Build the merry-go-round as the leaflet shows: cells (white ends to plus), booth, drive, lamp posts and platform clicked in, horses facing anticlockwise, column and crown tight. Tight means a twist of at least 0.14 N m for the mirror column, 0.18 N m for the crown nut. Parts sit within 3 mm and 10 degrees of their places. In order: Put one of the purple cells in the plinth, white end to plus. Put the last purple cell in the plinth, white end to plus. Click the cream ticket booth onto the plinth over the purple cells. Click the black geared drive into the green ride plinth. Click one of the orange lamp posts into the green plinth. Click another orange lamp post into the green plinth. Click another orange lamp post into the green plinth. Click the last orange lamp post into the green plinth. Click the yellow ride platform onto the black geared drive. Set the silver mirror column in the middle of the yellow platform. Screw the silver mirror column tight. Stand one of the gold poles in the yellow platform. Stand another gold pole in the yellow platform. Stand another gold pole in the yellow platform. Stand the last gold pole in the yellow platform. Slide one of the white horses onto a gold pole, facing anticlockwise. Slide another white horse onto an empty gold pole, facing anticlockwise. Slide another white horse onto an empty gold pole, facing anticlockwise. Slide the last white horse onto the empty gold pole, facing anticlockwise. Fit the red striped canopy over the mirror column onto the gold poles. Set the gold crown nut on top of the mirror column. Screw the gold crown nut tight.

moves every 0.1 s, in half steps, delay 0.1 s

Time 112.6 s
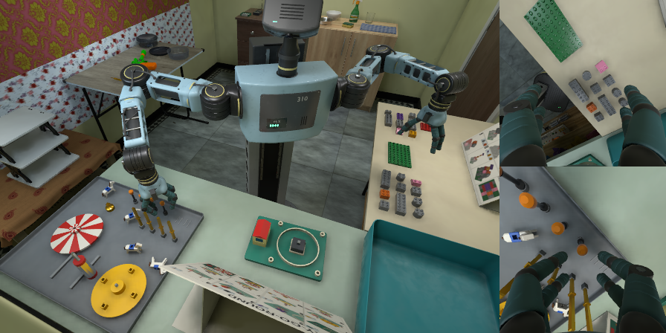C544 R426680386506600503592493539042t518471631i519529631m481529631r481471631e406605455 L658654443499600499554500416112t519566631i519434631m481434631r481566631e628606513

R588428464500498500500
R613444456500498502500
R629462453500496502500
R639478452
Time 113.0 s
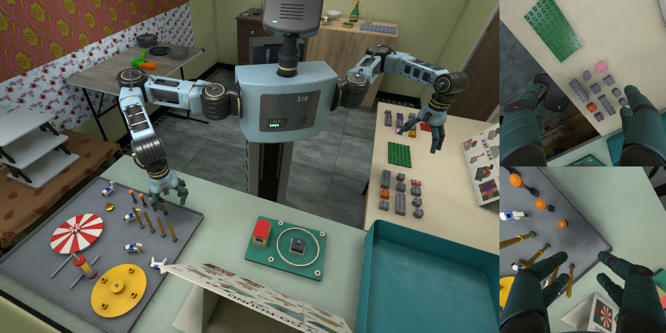C544 R440668380505600502592494539042t518471631i519529631m481529631r481471631e405606449 L658654443499600499554500416112t519566631i519434631m481434631r481566631e628606513

R645490456498496500500
R649496457
R651500457496496500500
R651504457e548536334
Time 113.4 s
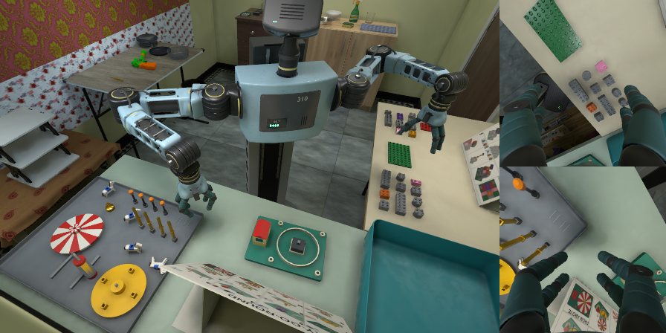C544 R466667373504600502591496541042t518471631i519529631m481529631r481471631e406612420 L658654443499600499554500416112t519566631i519434631m481434631r481566631e628606513

R645506460496496500500e567534343
R642508462e580528354
R642512466496496502500
R644516468
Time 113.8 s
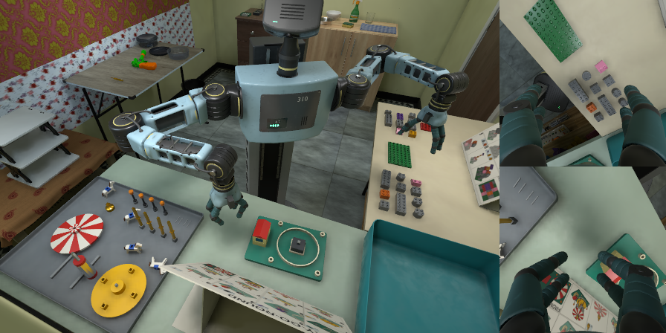C544 R486668367503600501590497543042t518471631i519529631m481529631r481471631e414616401 L659654442499600499554500416112t519566631i519434631m481434631r481566631e628606513

R646518470496496502500
R646518470
R644518470
R644520470498498500500
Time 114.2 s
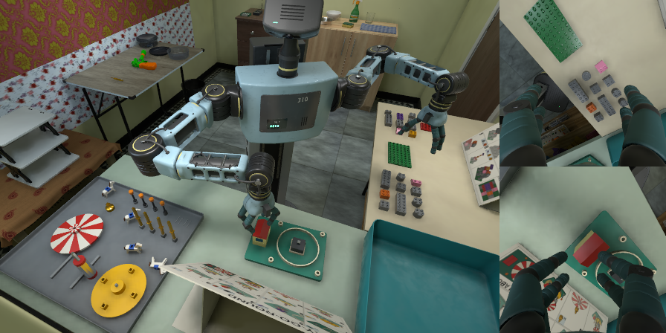C544 R510670362501600500590499544042t518471631i519529631m481529631r481471631e433621382 L659654442499600499554500416112t519566631i519434631m481434631r481566631e628606513

R642524470
R634530472496496500500
R609540478e606512474
R577546486
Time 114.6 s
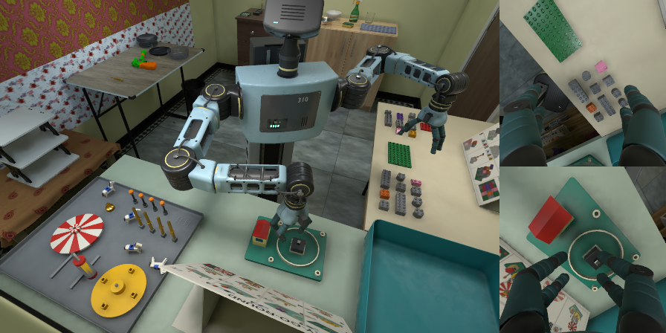C544 R535675357499600500589501546042t518471631i519529631m481529631r481471631e460624371 L659654442499600499554500416112t519566631i519434631m481434631r481566631e628606513

R542544493
R516536499
R502524500
hold
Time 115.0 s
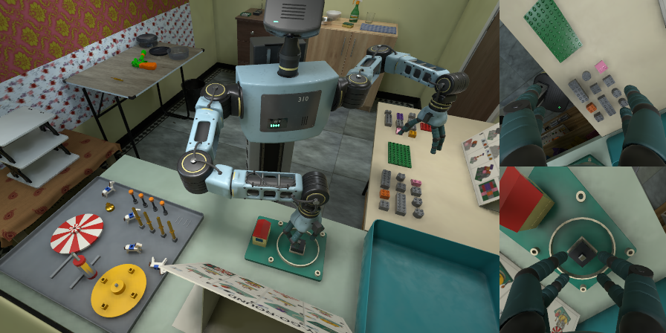C544 R540681356500600499589501546042t518471631i519529631m481529631r481471631e465626370 L659654442499600499554500416112t519566631i519434631m481434631r481566631e628606513

R496506500
hold
hold
hold
hold
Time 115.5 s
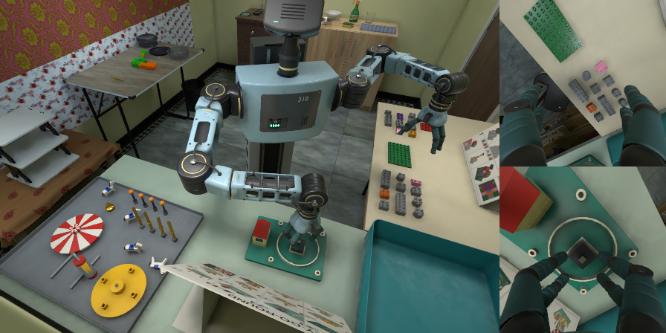C544 R540682356500600499589501546042t518471631i519529631m481529631r481471631e465627371 L659654442499600499554500416112t519566631i519434631m481434631r481566631e628606513

hold
R496500502
hold
hold
R496498502
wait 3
R498514502
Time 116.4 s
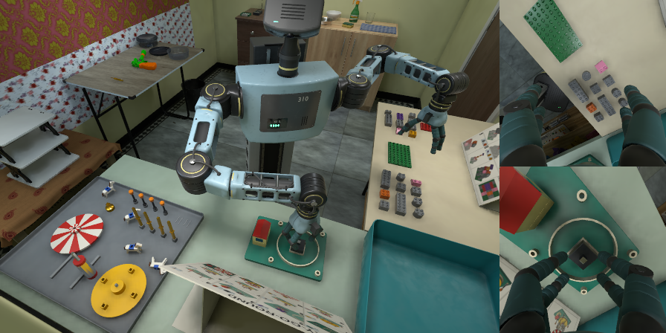C544 R539682356500600499589500546042t518471631i519529631m481529631r481471631e464627371 L659654442499600499554500416112t519566631i519434631m481434631r481566631e628606513

R498530504500502500500
R498546506
R498550506
R498542504
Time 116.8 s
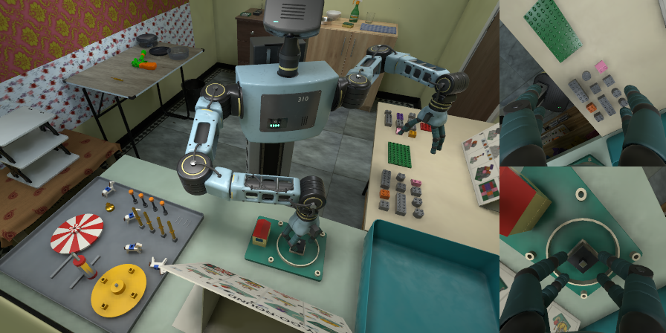C544 R540686357500600499589501545042t518471631i519529631m481529631r481471631e465628371 L659654442499600499554500416112t519566631i519434631m481434631r481566631e628606513

R498530502
R496518500
hold
hold
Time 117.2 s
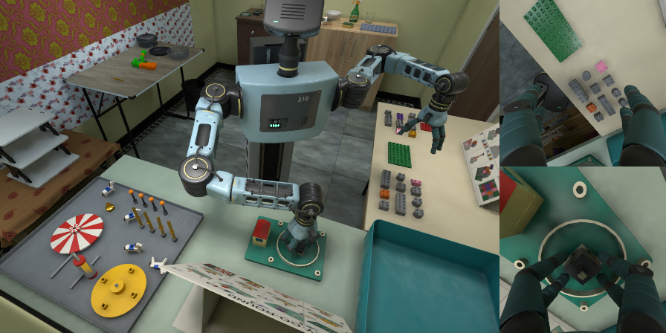C544 R539692357500600499589501545042t518471631i519529631m481529631r481471631e465631372 L659654442499600499554500416112t519566631i519434631m481434631r481566631e628606513

hold
R498498502
hold
Rt500506500i500495500m500495500r500505500
hold
Rt500506500i500495500r500505500
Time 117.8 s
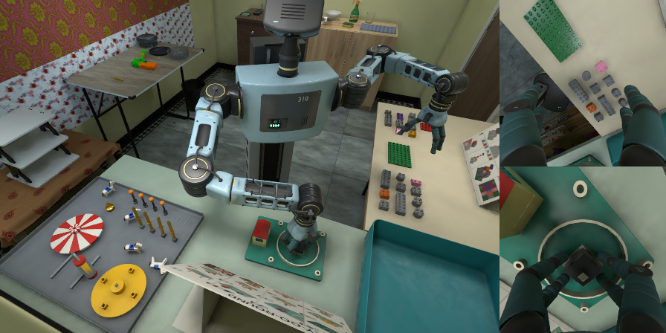C544 R539692357500600499589501545037t518474632i519527631m481527631r481473631e465631372 L659654442499600499554500416112t519566631i519434631m481434631r481566631e628606513

Rt500506500i500495500m500495500r500505500
Rt500506500i500495500m500495500r500505500
Rt500506500i500495500m500495500r500505500
Rt500506500i500495500m500495500r500505500
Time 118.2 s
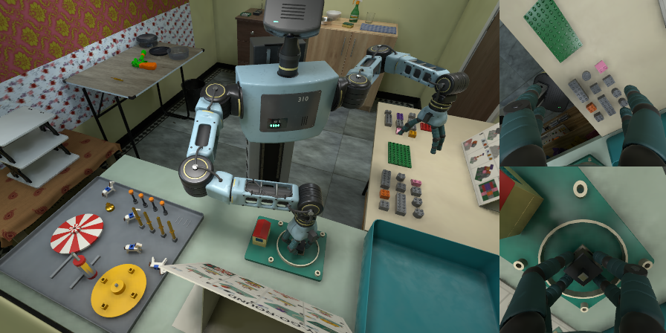C544 R539692357500600499589501545024t518481632i519521631m481522631r481479631e465631372 L659654442499600499554500416112t519566631i519434631m481434631r481566631e628606513

Rt500501499i500495500m500500501r500505500
Rt500505498i500495498m500495498r500505498
Rt500511496i500486495m500485495r500514495
Rt500517493i500477490m500475489r500522490
Rt500518492i500475488m500474488r500525488
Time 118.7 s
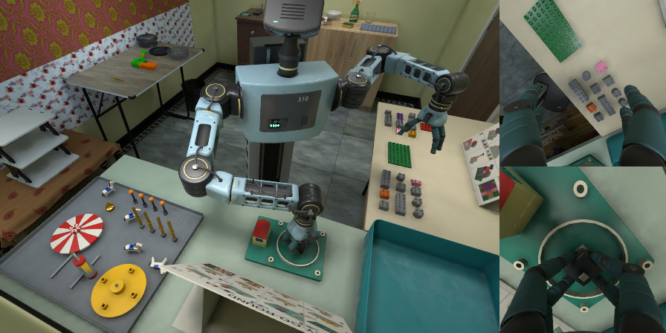C544 R539692357500600499589501545018t518484631i519518631m481520631r481482631e465631372 L659654442499600499554500416112t519566631i519434631m481434631r481566631e628606513

hold
Rt500511496i500483493m500483493r500516494
hold
R498496502
R498492504
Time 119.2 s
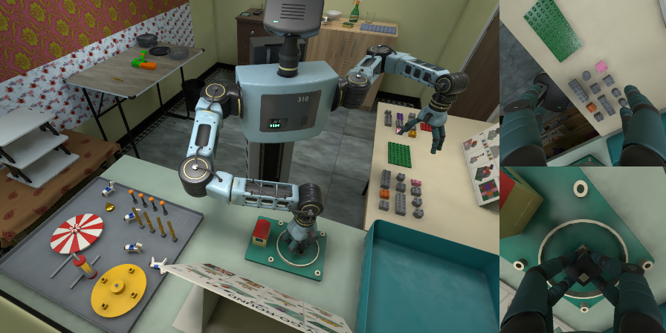C544 R539692357500600499589501545017t519485631i519518631m481519630r481483630e465631372 L659654442499600499554500416112t519566631i519434631m481434631r481566631e628606513

R498488504
R500484504
R500484504t499512495i500482493m500482493r500518493
R498486502i500483493m500483493r500516493
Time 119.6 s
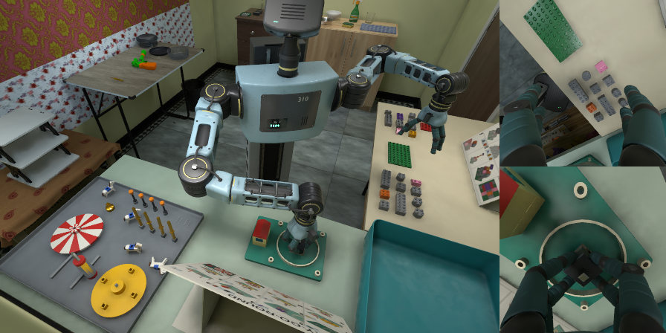C544 R539691357500600499589501545017t519485631i519517631m481519630r481483631e465631372 L659654442499600499554500416112t519566631i519434631m481434631r481566631e628606513

hold
Rt499511496
hold
R498498502
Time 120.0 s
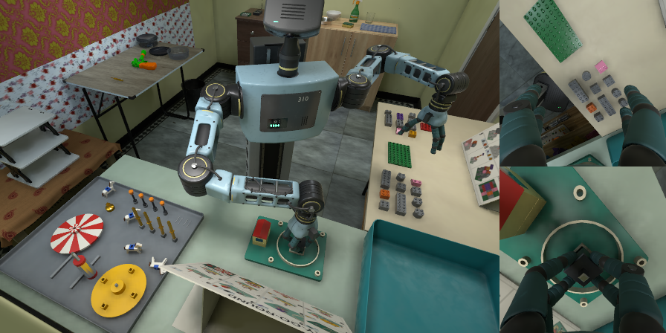C544 R539690357500600499589500545017t519485631i519518631m481519630r481483630e465630371 L659654442499600499554500416112t519566631i519434631m481434631r481566631e628606513

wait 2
R498500500
R496504498500498498500
R496508498
R496512498
R496512500
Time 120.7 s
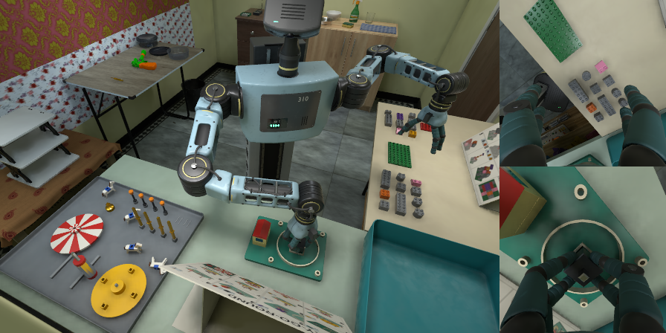C544 R539690357500600499589500546017t519485631i519518631m481519630r481483630e464630372 L659654442499600499554500416112t519566631i519434631m481434631r481566631e628606513

R498514500
R498514500
R498514500
R498512502
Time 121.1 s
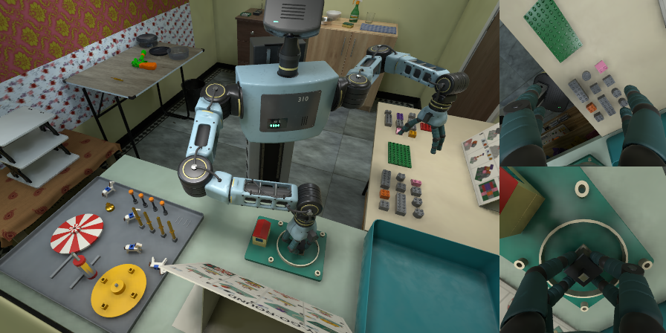C544 R539693357501600499589500546017t519485631i519518631m481519630r481483630e464631372 L659654442499600499554500416112t519566631i519434631m481434631r481566631e628606513

R498514500i501482493m501481493r501517493
R498516500t500513495i501479491m501479491r501520492
R498516500t500515494i501477489m501476489r501522490
R498500500t500516493i500476489r500523489
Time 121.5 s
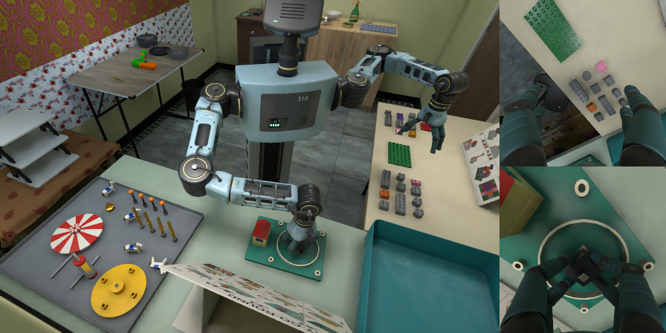C544 R539693357501600499589500546017t519485630i519517630m481519630r481483630e464632372 L659654443499600499554500416112t519566631i519434631m481434631r481566631e628606513

hold
hold
hold
hold
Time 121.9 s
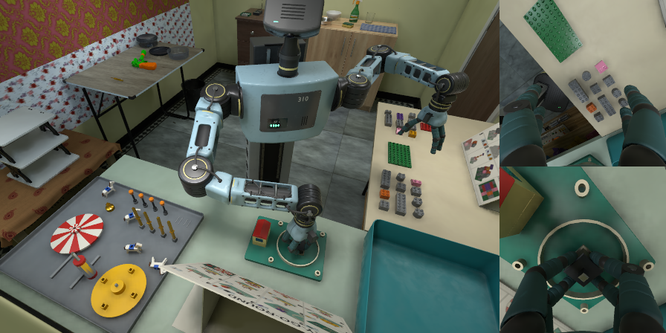C544 R539693357501600499589500546016t519485630i519517630m481519630r481483630e464632372 L659654442499600499554500416112t519566631i519434631m481434631r481566631e628606513

hold
R498498502
R498496502
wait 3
Rt500508497i500488496m500487496r500512496
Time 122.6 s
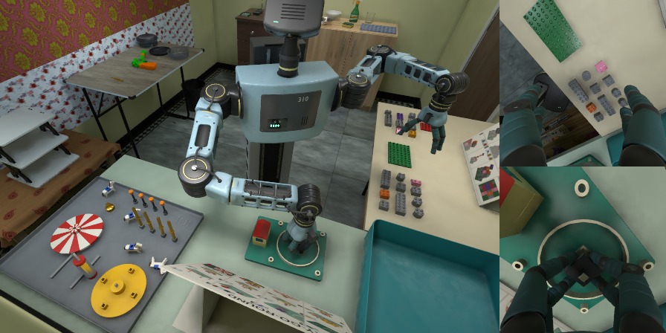C544 R539693357501600499589500546016t519485630i519517630m481519630r481483630e464632372 L659654442499600499554500416112t519566631i519434631m481434631r481566631e628606513

Rt499500500i500501500m500500499r500501500
Rt500498500i500502500m500502500r500498500
Rt500496500i500504500m500504500r500496500
Rt500491500i500507500m500507500r500493500
Rt500490500i500508500m500508500r500491500
Rt499493500i500505500m500505500r500494500
Rt500498500i500502500m500500501r500497500
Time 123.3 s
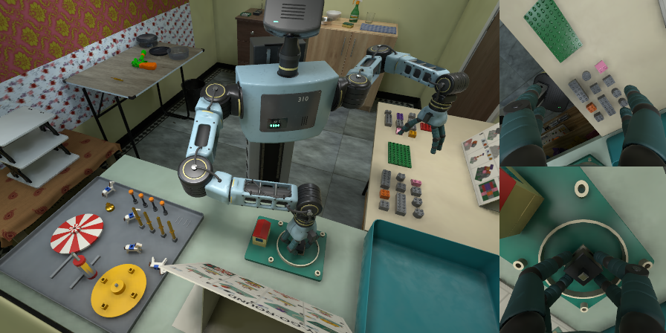C544 R539693357501600499589500546032t519476631i519524631m481526631r481476631e464632372 L659654442499600499554500416112t519566631i519434631m481434631r481566631e628606513

hold
Rm500498500
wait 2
R498476500
R496452500
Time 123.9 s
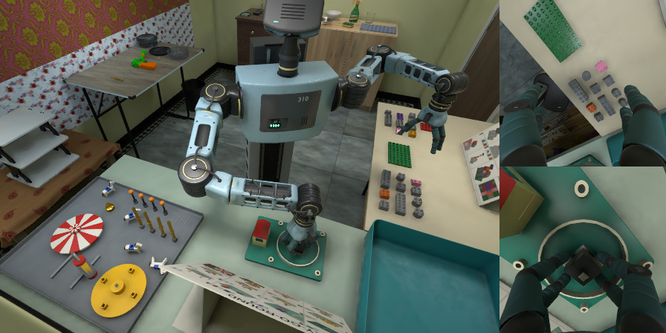C544 R539693357501600499589500546036t519474631i519527631m481526631r481474631e464632372 L659654442499600499554500416112t519566631i519434631m481434631r481566631e628606513

R484430499
R464422501
R430424505
R401428511500502500500
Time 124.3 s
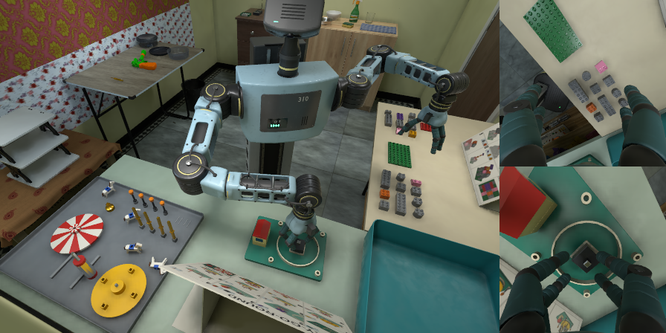C544 R535680357501600498589500546036t519474631i519527631m481526631r481474631e459627372 L659654442499600499554500416112t519566631i519434631m481434631r481566631e628606513

R381438517
R375446519
R367460522502502502500e384470554
R363470522502504502500
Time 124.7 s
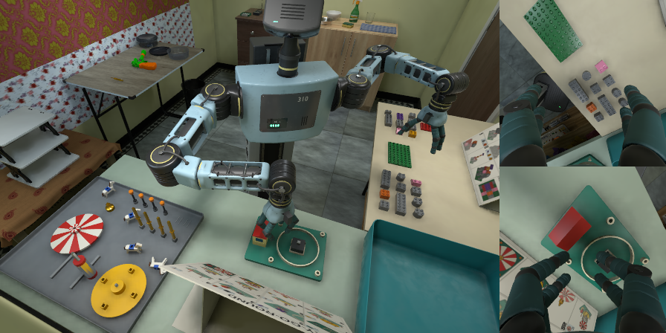C544 R518672358502600498589499545036t519474631i519527631m481526631r481474631e445624375 L659654442499600499554500416112t519566631i519434631m481434631r481566631e628606513

R359478524
R358480528502504502500
R358484534502504502500
R358488538502504502500
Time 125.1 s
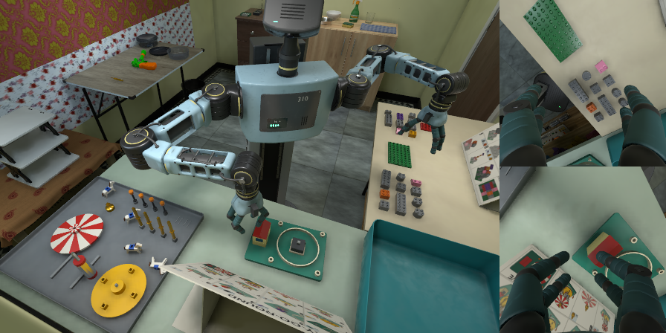C544 R496668362502600498590499543036t519474631i519527631m481526631r481474631e426619387 L659654442499600499554500416112t519566631i519434631m481434631r481566631e628606513

R361490544502504502500
R363490546502504502500
R365490548
R365492548502504502500
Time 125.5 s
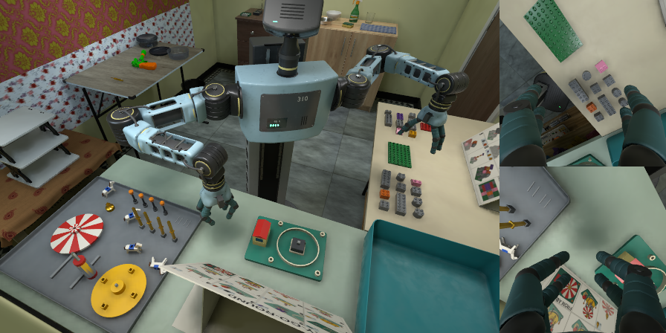C544 R474666368502600498591499541036t519474631i519527631m481526631r481474631e411615407 L659654442499600499554500416112t519566631i519434631m481434631r481566631e628606513

R365494554
R366498558500504502500e485466657
R366502564500504502500
R366510564
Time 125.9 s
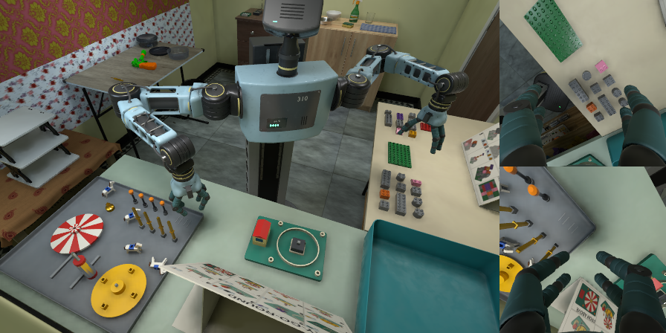C544 R452666375501600499592499540036t519474631i519527631m481526631r481474631e404609432 L659654443499600499554500416112t519566631i519434631m481434631r481566631e628606513

R368518564
R376528561500502502500
R401536549e526488582
R430542533502502504500
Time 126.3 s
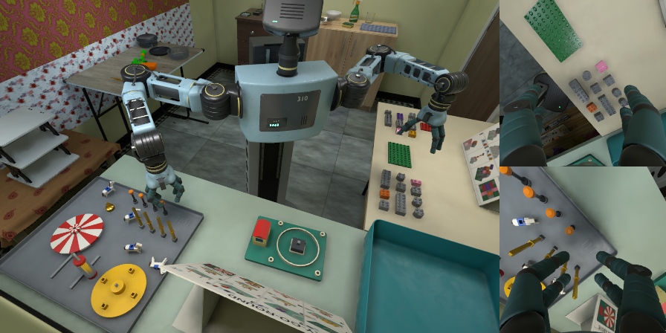C544 R430670386502600498592499538036t519474631i519527631m481526631r481474631e408603458 L658654443499600499554500416112t519566631i519434631m481434631r481566631e628606513

R461540517
R484534503
R496524498
hold
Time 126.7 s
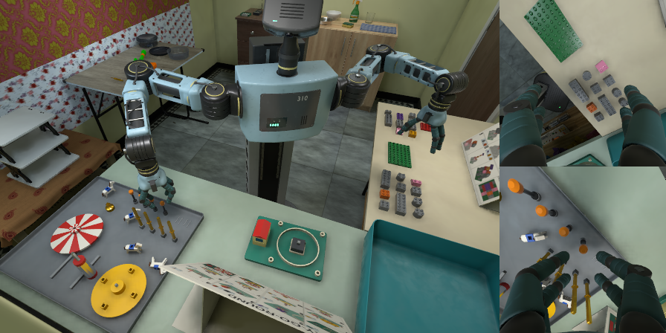C544 R425675388500600499592500538036t519474631i519527631m481526631r481474631e408603460 L658654443499600499554500416112t519566631i519434631m481434631r481566631e628606513

hold
R500502500
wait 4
R502500498
hold
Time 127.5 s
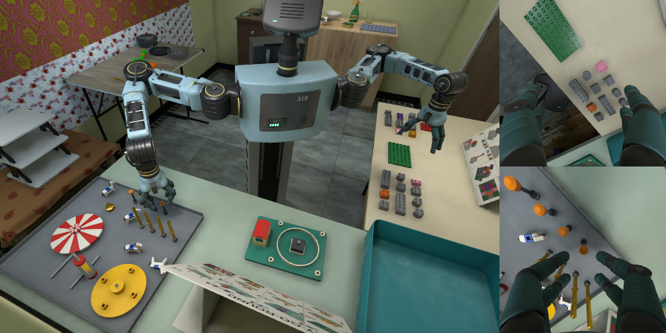C544 R425676387500600499592500538036t519474631i519527631m481526631r481474631e408603459 L658654443499600499554500416112t519566631i519434631m481434631r481566631e628606513

hold
hold
R504512498498500498500t499504500i500496500m500496500r500504500
R506522498t499503500i500494499m500494499r500506499
R506534498t500503500i500496500m500497500r500504500
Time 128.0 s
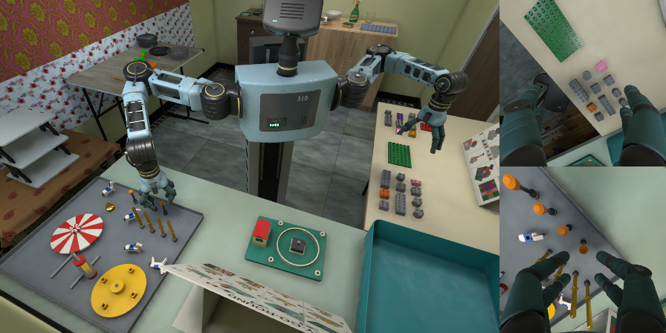C544 R425677387500600499593500538035t519475631i519526631m481525631r481474631e408603459 L658654443499600499554500416112t519566631i519434631m481434631r481566631e628606513

R504538500t500504499i500493498m500493498r500507498
R504532500t500510497i500485495m500485495r500515495
R502524500t500502500i500497500m500497500r500503500
Rt500497502i500504502m500505502r500496502
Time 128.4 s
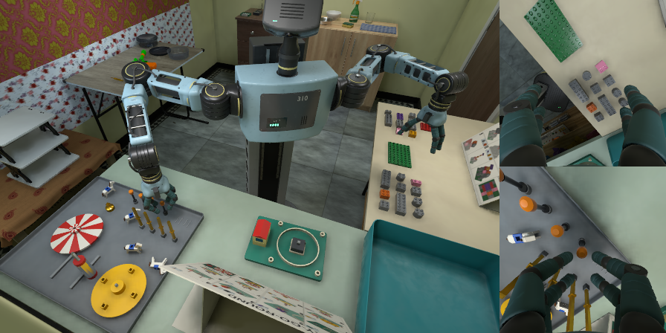C544 R426682387501600499592500538021t519481630i519518629m481517629r481482629e407603457 L658654443499600499554500416112t519566631i519434631m481434631r481566631e628606513

Rt500494502i500509503
Ri500506502
Rt500499500
hold
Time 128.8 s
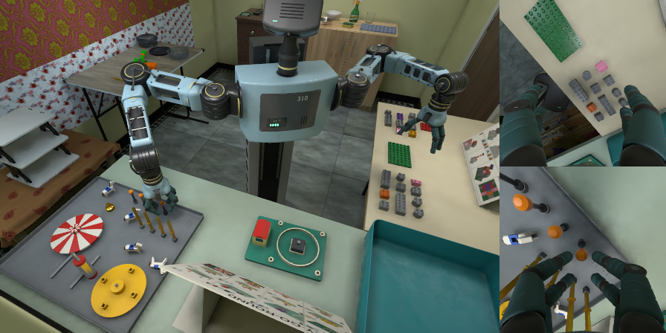C544 R426684387501600498593500538028t518478631i519522631m481521631r481479631e407603456 L658654443499600499554500416112t519566631i519434631m481434631r481566631e628606513

Rr500499500
Rt500505500i500495500m500495500r500505500
hold
Rt500505500i500495500m500495500
Rt500505500i500495500m500495500r500505500
Rt500505500i500495500m500495500r500505500
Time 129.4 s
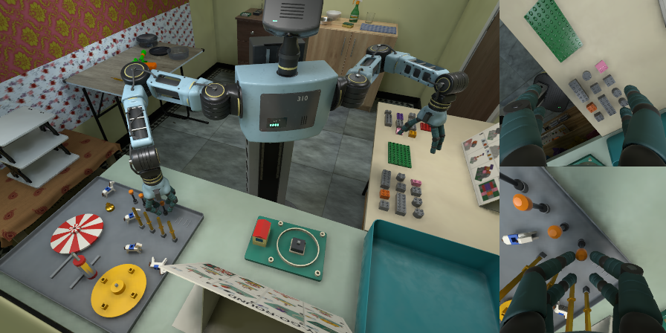C544 R426684387501600498593500538018t518483631i519517631m481517631r481483631e407603457 L658654443499600499554500416112t519566631i519434631m481434631r481566631e628606513

Rt500505500i500495500m500495500r500505500
Rt500501500i500499500m500495500r500505500
Rt500499500m500495500r500505500
Rm500495500r500505500
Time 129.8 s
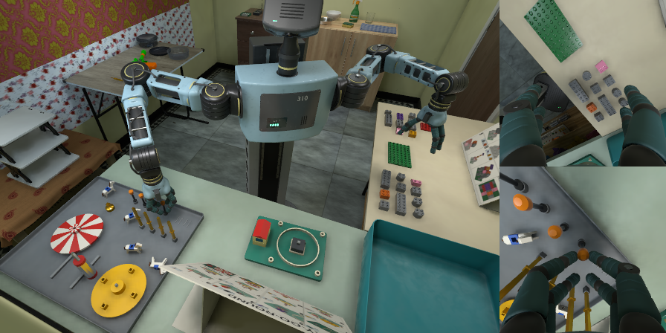C544 R426684387501600498593500538014t518486631i519515632m481511631r481489631e407603457 L658654443499600499554500416112t519566631i519434631m481434631r481566631e628606513

Rm500495500r500505500
Rm500495500r500505500
Rt500504499i500494498m500497499r500503499
Rt500505498i500492497m500496497r500504497
Ri500494498m500497498r500503498
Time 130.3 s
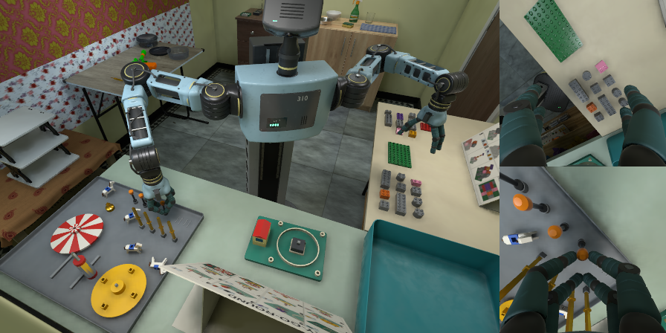C544 R426684387501600498593500538014t518485631i519515631m481507632r481493631e407603457 L658654443499600499554500416112t519566631i519434631m481434631r481566631e628606513

Ri500494498m500496498r500504498
Rt500504499
hold
hold
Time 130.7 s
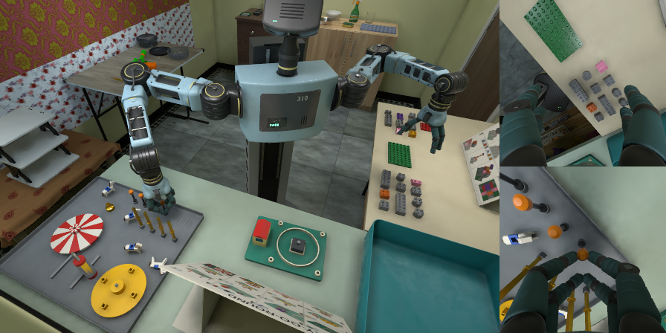C544 R426684387501600498593500538011t518486631i519514631m481507630r481494630e407603457 L658654443499600499554500416112t519566631i519434631m481434631r481566631e628606513

R500494500
R500486500
R500476500
R500468498
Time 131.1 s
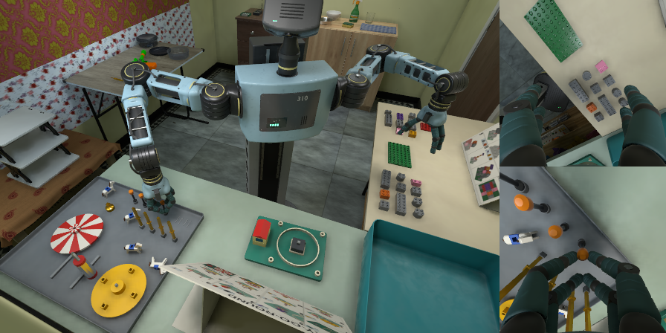C544 R426683387501600498592500538011t518486631i519514631m481507630r481494630e407603457 L658654443499600499554500416112t519566631i519434631m481434631r481566631e628606513

R500468498
R500474498
Ri500493498
Rm500495498r500504498
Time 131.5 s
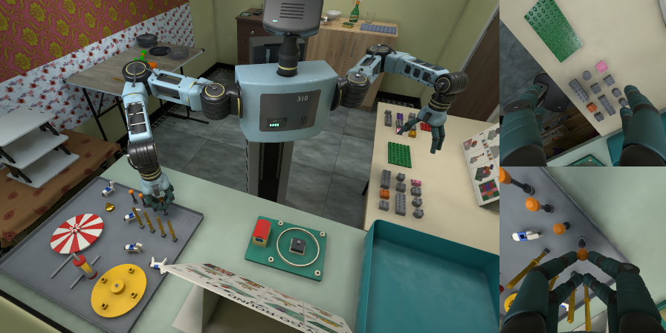C544 R426678387501600498593500538011t518486631i519514631m481507630r481494630e408603458 L658654443499600499554500416112t519566631i519434631m481434631r481566631e628606513

R500498500r500505498
Rt500505499
Ri500492497
hold
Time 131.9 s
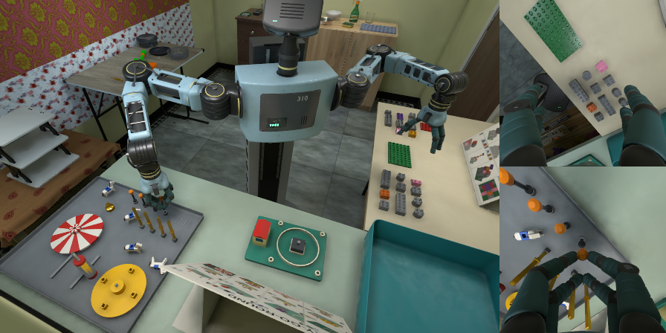C544 R426677387501600498593500538011t518486631i519514631m481506630r481494630e408603458 L658654443499600499554500416112t519566631i519434631m481434631r481566631e628606513

R504490500t500505498
R510472497e500508504
R529454488m500494498r500506498
R556438472i500491497
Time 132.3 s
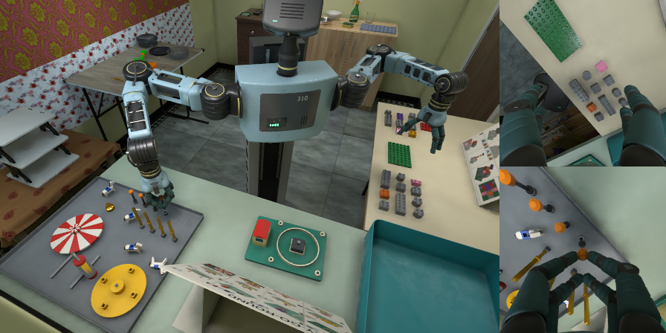C544 R427675387501600498593500538011t518487631i519514631m481506630r481494630e408603459 L658654443499600499554500416112t519566631i519434631m481434631r481566631e628606513

R583438456500498500500t500505498m500493497r500506497
R602446441t500506498i500490497r500507497
R614462434502496500500
R621476431
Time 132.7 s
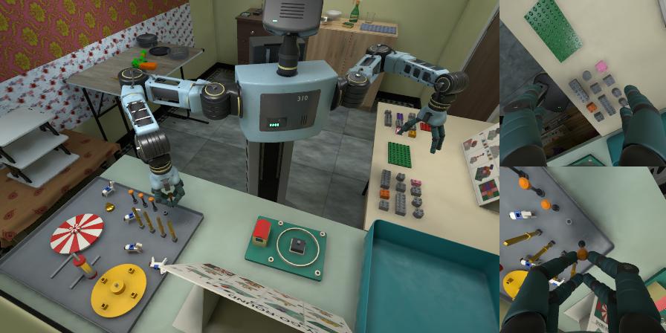C544 R440665380500600498592500539011t518487631i519513631m481506631r481494630e405605450 L658654443499600499554500416112t519566631i519434631m481434631r481566631e628606513

R628486433502496498500
R630492437
R630496441500496496500
R630500443500496498500
